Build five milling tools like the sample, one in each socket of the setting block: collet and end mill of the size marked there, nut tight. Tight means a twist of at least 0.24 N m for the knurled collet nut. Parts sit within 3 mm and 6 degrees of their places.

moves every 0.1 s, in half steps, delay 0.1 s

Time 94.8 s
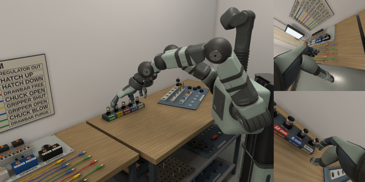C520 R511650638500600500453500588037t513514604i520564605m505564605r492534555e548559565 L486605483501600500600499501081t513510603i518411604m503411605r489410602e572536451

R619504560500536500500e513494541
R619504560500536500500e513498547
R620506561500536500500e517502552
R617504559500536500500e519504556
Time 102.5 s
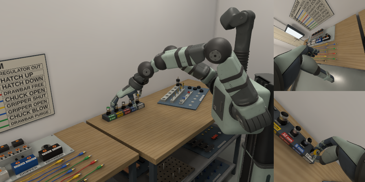C520 R495647634501600500432500573013t513524604i521550605m505550605r492537547e548561567 L486605483501600500600499501081t513510603i518411604m503411605r489410602e572536451

R386494441500462500500
R386494441499460502500
R396494447500464503500
R414498454500470503500
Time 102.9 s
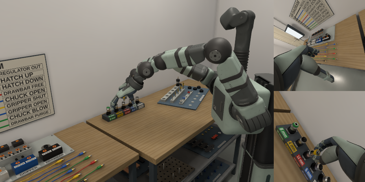C520 R471646621501600500414501552013t513524604i521550605m505550605r492537547e544568569 L486605483501600500600499501081t513510603i518411604m503411605r489410602e572536451

R444506467502480501500
R471516482500490500500
R491516492499496502500
hold
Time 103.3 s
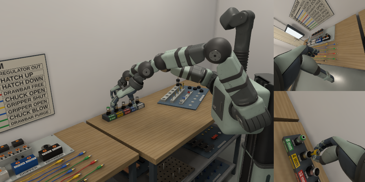C520 R460648616501600501409501541013t513524604i521550605m505550605r492537547e541577573 L486605483501600500600499501081t513510603i518411604m503411605r489410602e572536451

R503500497
hold
hold
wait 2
R505496497
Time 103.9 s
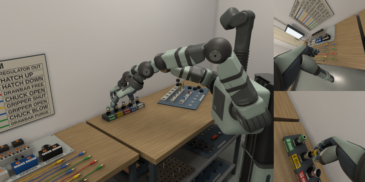C520 R460649616500600500409500540013t513524604i521550605m505550605r492537547e541578573 L486605483501600500600499501081t513510603i518411604m503411605r489410602e572536451

hold
hold
hold
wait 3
R505510497
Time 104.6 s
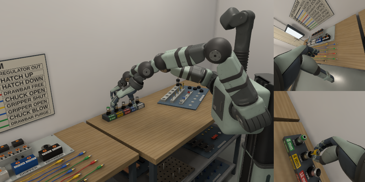C520 R460649616500600500409500540013t513524604i521550605m505550605r492537547e541577573 L486605483501600500600499501081t513510603i518411604m503411605r489410602e572536451

R505522494
R505528494
R504524495
R504512498
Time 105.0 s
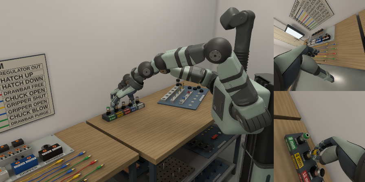C520 R460654615501600500409500540013t513524604i521550605m505550605r492537547e541579573 L486605483501600500600499501081t513510603i518411604m503411605r489410602e572536451

hold
R504502498
hold
Rt501508498i499495499
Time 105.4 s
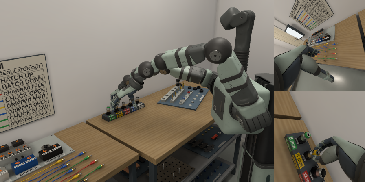C520 R460655615500600501408500540013t513524604i521550605m505550604r492537547e540580573 L486605483501600500600499501081t513510603i518411604m503411605r489410602e572536451

Rt500503499i500498500m500499500
Rt500499500i500501500m500501500
hold
Ri500501500m500502501
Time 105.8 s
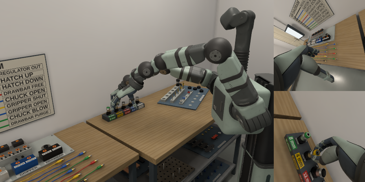C520 R460655615500600500409500540015t512522604i521550606m505550604r492537547e540580573 L486605483501600500600499501081t513510603i518411604m503411605r489410602e572536451

Rt500499500i500501500m500502501
Rt500497500i500504500m500505501
Rt500493500i500510499m500511501r500499502
Ri499511499m500514501r500498505
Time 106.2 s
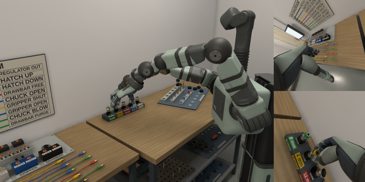C520 R460655615500600500409500540020t512520604i521553605m505551604r492537547e540580573 L486605483501600500600499501081t513510603i518411604m503411605r489410602e572536451

Rt500497500i499507500m501514501r500498505
Rt500501500m500505501r500499505
Rm500499500r500499504
Ri500499500m500497500
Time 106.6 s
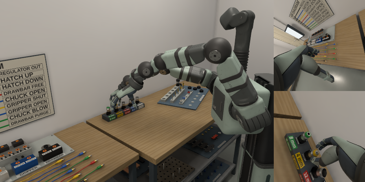C520 R460655615501600500409500540034t512517604i520562605m505565605r492534553e540581573 L485605483501600500600499501081t513510603i518411604m503411605r489410602e572536451

hold
hold
R503478497t500497500i500502500m500501500
R506460499500502500500m500502500
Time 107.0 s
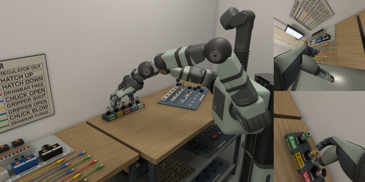C520 R460655615501600500409500540032t513517604i520562605m505562605r492534555e540580573 L486605483501600500600499501081t513510603i518411604m503411605r489410602e572536451

R524454509500508500500i500502500
R545462521500518500500e508464481
R572476538502530501500
R595492551501540498500
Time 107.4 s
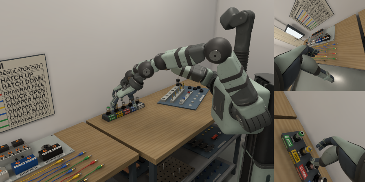C520 R468647620500600500414500551037t512515604i520564605m505564605r492534555e543571569 L486605483501600500600499501081t513510603i518411604m503411605r489410602e572536451

R610502561501546498500
R616504566500550500500
R618504565500550500500
R618504565501550498500
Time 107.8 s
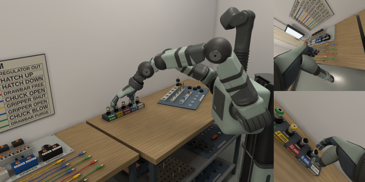C520 R489648632500600500434500575037t512515604i520564605m505564605r492534555e545565566 L486605483501600500600499501081t513510603i518411604m503411605r489410602e572536451

R618504565501550498500e508490509
R618502565501550498500e507494516
R615502562500550500500e508496525
R616504563500550500500e509498533
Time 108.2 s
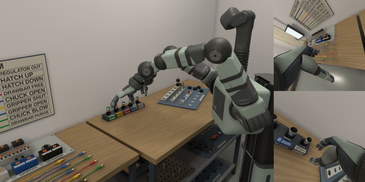C520 R513649646501600500464500593037t512515604i520564605m505564605r492534555e548561568 L486605483501600500600499501081t513510603i518411604m503411605r489410602e572536451

R616504566500550500500e510500539
R618504565501550498500
R615504562501548498500
R616504563500550500500
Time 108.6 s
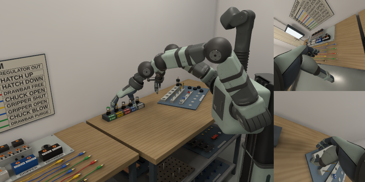C520 R537650660501600500500500600037t512515604i520564605m505564605r492534555e550560576 L486605483501600500600499501081t513510603i518411604m503411605r489410602e572536451

R616502566500550500500
R616502566500550500500
R615504565501548498500
R616504563501550498500
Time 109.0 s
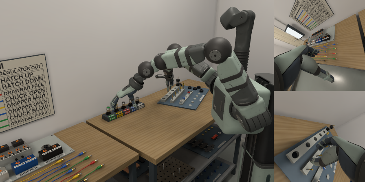C520 R561651674500600499535501594037t512515604i520564605m505564605r492534555e556562589 L486605483501600500600499501081t513510603i518411604m503411605r489410602e572536451

R616504563500550500500
R616504563500550500500
R615510565500548500500
R609516560500546500500
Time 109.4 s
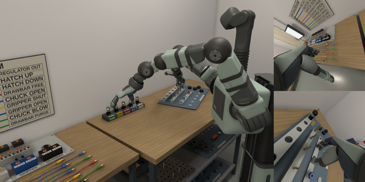C520 R585652688500600499566500575037t512515604i520564605m505564605r492534555e565566604 L486605483501600500600499501081t513510603i518411604m503411605r489410602e572536451

R595524551501540498500
R574530539501530498500
R542532521500518500500
R519528508502508501500
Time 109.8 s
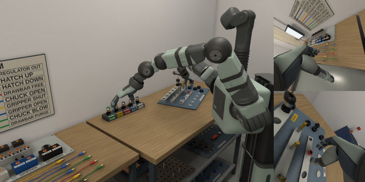C520 R603658698500600499583500555037t512515604i520564605m505564605r492534555e576576617 L486605483501600500600499501081t513510603i518411604m503411605r489410602e572536451

R504514501503502500500
R503504497
R503500497500500500500
hold
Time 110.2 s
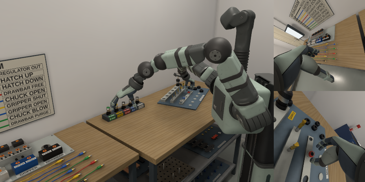C520 R604661699501600499585500553037t512515604i520564605m505564605r492534555e578580619 L485605483501600500600499501081t513510603i518411604m503411605r489410602e572536451

R501498498
hold
hold
hold
hold
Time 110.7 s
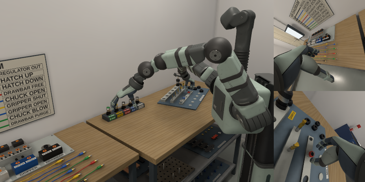C520 R604661699500600499585500553037t512515604i520564605m505564605r492534555e578580619 L486605483501600500600499501081t513510603i518411604m503411605r489410602e572536451

hold
R500512497
R500526497
R500532497
R501526498
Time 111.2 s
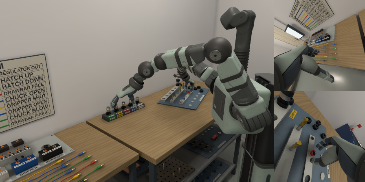C520 R603665699500600499585500553037t512515604i520564605m505564605r492534555e578583620 L486605483501600500600499501081t513510603i518411604m503411605r489410602e572536451

R504514498
hold
hold
Rt500502500i500498500m500499500
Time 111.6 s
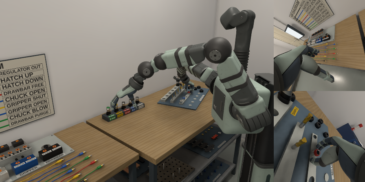C520 R603668699500600499585500553037t512515604i520564605m505564605r492534555e578585621 L486605483501600500600499501081t513510603i518411604m503411605r489410602e572536451

Rt500505500i500495500m500495500
Rt500505500
R503498497t500505500i500495500m500495500
Rt500504500i500495500m500495500
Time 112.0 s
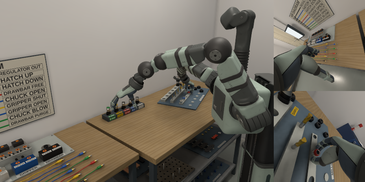C520 R603668699500600499585500553029t513518604i520560605m505560605r492534555e578585621 L486605483501600500600499501081t513510603i518411604m503411605r489410602e572536451

Rt500504500i500495500m500495500
Rt500504500i500495500m500495500
Rt500504500i500495500m500495500
Rt500504500i500495500m500495500
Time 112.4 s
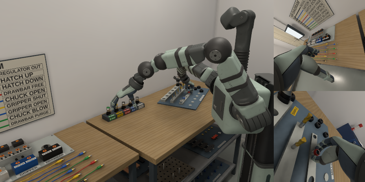C520 R603668699500600499585500553018t513523605i520554605m505554605r492534555e578585621 L486605483501600500600499501081t513510603i518411604m503411605r489410602e572536451

Rt500499500i499500500m500495500
Rt500503499i499498499m500499499
Rt501508498i499496499m500499499r500500499
Rt501510498i500495499m500498499r500500497
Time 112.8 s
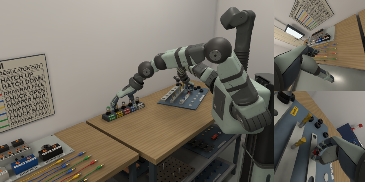C520 R604668699500600499585500553016t512523605i520552606m505551605r492534555e578585621 L486605483501600500600499501081t513510603i518411604m503411605r489410602e572536451

Rm500497499
Ri499494498r500500498
Rr500500498
Rr500500498
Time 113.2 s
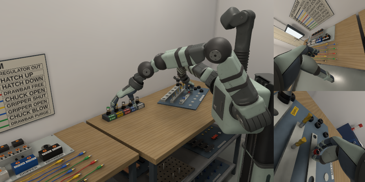C520 R603668699500600499585500553014t513525605i520552606m505551605r492534552e578585621 L486605483501600500600499501081t513510603i518411604m503411605r489410602e572536451

hold
Rr500500498
R501494498
R500478497
R498460496500498500500r500501499
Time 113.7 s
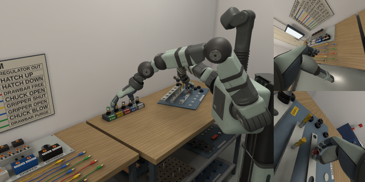C520 R603668699500600499585500553014t512525605i520552606m505551605r492534549e578585621 L486605483501600500600499501081t513510603i518411604m503411605r489410602e572536451

R484444487500492500500
R465436477500482500500e465452464
R436434461500468500500
R414438448500458500500t501509497r500501499
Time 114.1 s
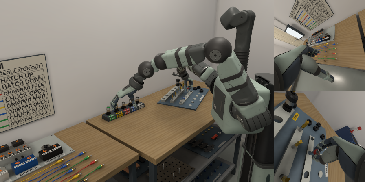C520 R600658697500600499581500559014t512525605i520552606m505551605r492535548e574576616 L486605483501600500600499501081t513510603i518411604m503411605r489410602e572536451

R397454440500452500500t501510497m500496498
R392472436500448500500t501511497i499494498
R390486436499446502500t501512497i499493498m499495498r499501499
R388492438499446502500t501508498i499495499m499497499
